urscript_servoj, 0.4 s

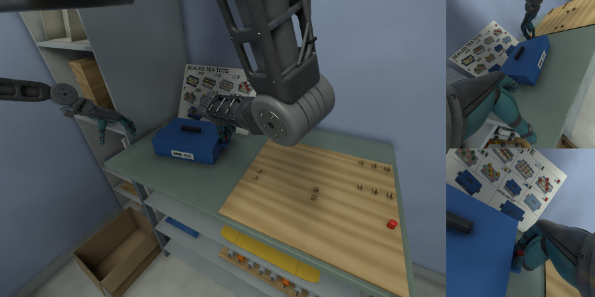R joints 4 26 -49 91 -20 -57 77, 440 -158 73, 6 1 -100, 97 -25 6, 7, tips 15 34 124, 23 57 125, 6 55 124, -10 44 55. L joints -27 48 -20 111 45 -32 -23, 303 245 114, 0 0 -100, -71 71 0, 96, tips 15 12 123, 21 -106 124, 4 -106 125, -13 -107 122. Torso joints 611. Base. Camera -242 -350 532, 77 23 -59, 26 -97 -5
servoj([0.0687, 0.4608, -0.8469, 1.5827, -0.3428, -0.9928, 1.3478]) # right
rq_move(235) # right
set_thumb([0.015, 0.034, 0.124]) # right
set_index([0.023, 0.057, 0.125]) # right
set_middle([0.006, 0.055, 0.124]) # right
set_ring([-0.010, 0.044, 0.055]) # right
servoj([-0.4649, 0.8341, -0.3527, 1.9407, 0.7916, -0.5558, -0.4097]) # left
rq_move(0) # left
set_thumb([0.015, 0.012, 0.123]) # left
set_index([0.021, -0.106, 0.124]) # left
set_middle([0.004, -0.106, 0.125]) # left
set_ring([-0.013, -0.107, 0.122]) # left
set_torso([0.611])
set_base([0.000, 0.000, 0.0000])

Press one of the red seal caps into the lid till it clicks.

servoj([0.0676, 0.4629, -0.8448, 1.5896, -0.3361, -1.0005, 1.3417]) # right
rq_move(255) # right
set_thumb([0.017, 0.050, 0.119]) # right
set_index([0.022, 0.050, 0.123]) # right
set_middle([0.006, 0.051, 0.123]) # right
set_ring([-0.010, 0.043, 0.056]) # right
servoj([-0.4652, 0.8352, -0.3517, 1.9419, 0.7921, -0.5565, -0.4092]) # left
set_base([0.000, 0.000, 0.0003])
